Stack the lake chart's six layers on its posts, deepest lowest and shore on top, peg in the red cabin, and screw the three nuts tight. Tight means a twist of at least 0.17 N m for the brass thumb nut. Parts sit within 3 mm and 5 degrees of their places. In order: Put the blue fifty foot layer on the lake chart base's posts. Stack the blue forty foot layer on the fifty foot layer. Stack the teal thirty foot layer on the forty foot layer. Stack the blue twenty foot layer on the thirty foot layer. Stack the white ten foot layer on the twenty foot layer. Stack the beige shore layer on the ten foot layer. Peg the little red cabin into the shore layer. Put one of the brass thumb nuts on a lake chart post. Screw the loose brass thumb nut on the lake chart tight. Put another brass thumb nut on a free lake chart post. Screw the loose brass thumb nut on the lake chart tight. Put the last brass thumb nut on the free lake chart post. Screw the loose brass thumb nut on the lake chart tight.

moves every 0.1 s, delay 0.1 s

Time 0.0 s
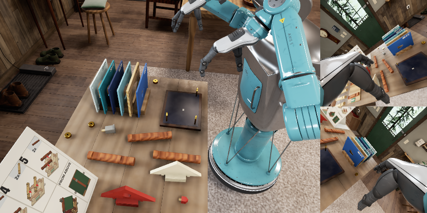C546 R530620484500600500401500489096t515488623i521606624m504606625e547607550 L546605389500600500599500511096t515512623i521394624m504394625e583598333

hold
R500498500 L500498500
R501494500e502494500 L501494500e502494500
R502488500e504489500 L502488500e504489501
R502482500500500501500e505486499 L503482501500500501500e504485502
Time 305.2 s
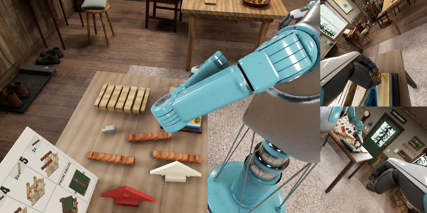C546 R656638513466594496406466490012t516533625i521560626m504560625e728601459 L542666440500600500545500411016t515469624i524436625m506439625e510624358

Le525525488
Le528525490
Le530525491
Le524518494
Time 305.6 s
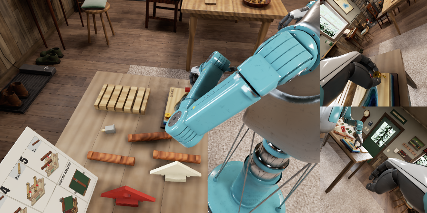C546 R656638513466594496406466490012t516533625i521560626m504560625e728601459 L542666440500600500545500411016t515469624i524436625m506439625e521635353

Lt500490497m501504498
hold
L500500500m500504499
Lm500504499
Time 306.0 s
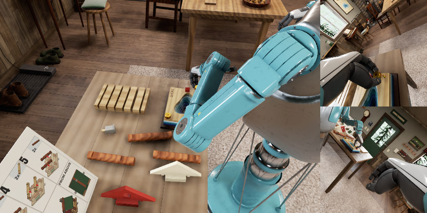C546 R656638513466594496406466490012t516533625i521560626m504560625e728601459 L542666440500600500545500411016t515469624i524436625m507438625e524636353

hold
L502501500
L504502500
L505503500
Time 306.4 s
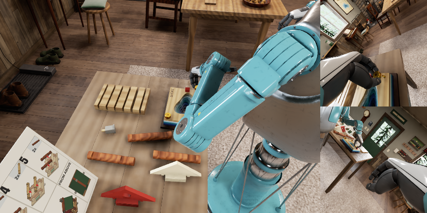C546 R656638513466594496406466490012t516533625i521560626m504560625e728601459 L542667440500600500545500411016t515469624i524436625m506438625e524637353

L505503500
L504503500
L503503500
L502503500
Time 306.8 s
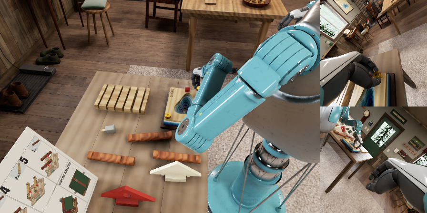C546 R656638513466594496406466490012t516533625i521560626m504560625e728601459 L544668440500600500545500411016t515469624i524436625m506438625e526638353

L501503500
L501503500t501490497m500505497
L501503500t501493498i499503499
L500503500
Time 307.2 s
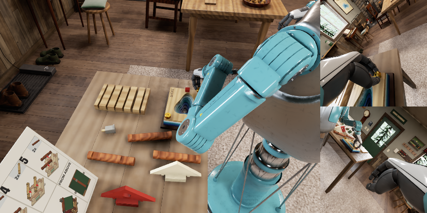C546 R656638513466594496406466490012t516533625i521560626m504560625e728601459 L544669440500600500545500411011t515465623i523438624m506439625e526638352

L500505500
L500506499
L500500500t501490497i499505499m500506498
Lt500488497
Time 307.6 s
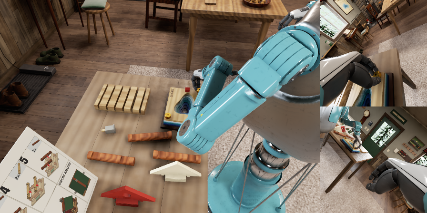C546 R656638513466594496406466490012t516533625i521560626m504560625e728601459 L545670440500600500545500411014t516467624i524436625m506438625e526638352

hold
hold
Lt500487496
hold
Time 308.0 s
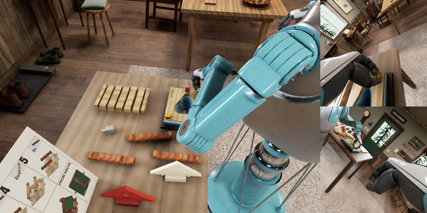C546 R656638513466594496406466490012t516533625i521560626m504560625e728601459 L545670440500600500545500411015t516468624i524436625m506438625e526638352

Lt500489496i499506498m500505498
Lt500496499i500502500m500502500
Lt500501500i500499500m500499500
Lt500501500
Lt500502500i499498500m500498500
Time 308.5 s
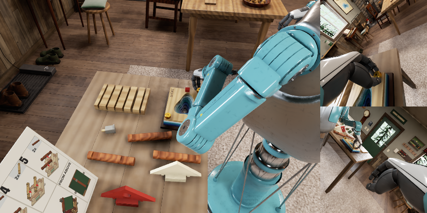C546 R656638513466594496406466490012t516533625i521560626m504560625e728601459 L545670440500600500545500411018t516469624i525434626m506438625e526638352

L500500499t500502500i500498500m500497500
Lt500505500i500495500m500494500
Lt499505500i500495500
Li499497500
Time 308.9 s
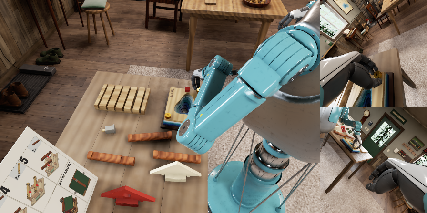C546 R656638513466594496406466490012t516533625i521560626m504560625e728601459 L544670440500600500545500411029t516474624i524429626m506432625e526638352

Li499501500
Li500503500
L500501501
L500502501i500501500
L500502501
